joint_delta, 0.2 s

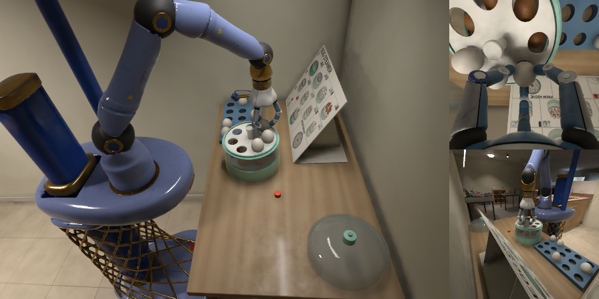R joints -25 31 11 100 -7 49 -26, 455 256 162, 0 0 -100, 44 90 0, 36, tips 0 -26 146, 23 13 146, -22 13 146. Torso joints 565. Base. Camera 518 -543 780, -20 72 -67, 98 15 -13

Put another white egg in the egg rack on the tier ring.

R496503498495497506503485t500504499i494497498m505498498 B500500500
